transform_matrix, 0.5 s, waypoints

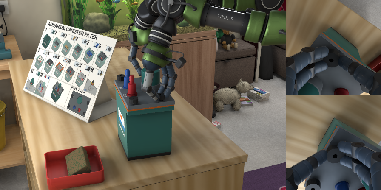R 668 -108 207, -6 13 -99, -71 69 13, 14, tips 0 -16 144, 12 15 146, -12 15 146. L 637 67 208, -7 -12 -99, 72 68 -13, 13, tips 0 15 143, 12 -15 145, -12 -15 145. Base. Camera 736 1124 672, -5 -91 -40, -100 6 -2
right matrix: -0.698 -0.714 -0.058 0.668 -0.714 0.688 0.130 -0.108 -0.053 0.132 -0.990 0.207; gripper: 0.014; thumb: 0.000 -0.016 0.144; index: 0.012 0.015 0.146; middle: -0.012 0.015 0.146
left matrix: -0.688 0.722 -0.073 0.637 0.725 0.678 -0.119 0.067 -0.036 -0.134 -0.990 0.208; gripper: 0.013; thumb: 0.000 0.015 0.143; index: 0.012 -0.015 0.145; middle: -0.012 -0.015 0.145
base: 0.000 0.000 0.000

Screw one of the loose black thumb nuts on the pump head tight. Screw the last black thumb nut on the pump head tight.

right matrix: -0.997 0.045 0.056 0.667 0.051 0.992 0.114 -0.109 -0.051 0.117 -0.992 0.208; gripper: 0.000; thumb: 0.000 0.015 0.125; index: 0.012 -0.011 0.132; middle: -0.012 -0.011 0.132
left matrix: 0.090 0.988 -0.129 0.638 0.995 -0.095 -0.036 0.065 -0.048 -0.125 -0.991 0.209; gripper: 0.000; thumb: 0.000 -0.019 0.121; index: 0.012 0.013 0.131; middle: -0.012 0.013 0.131
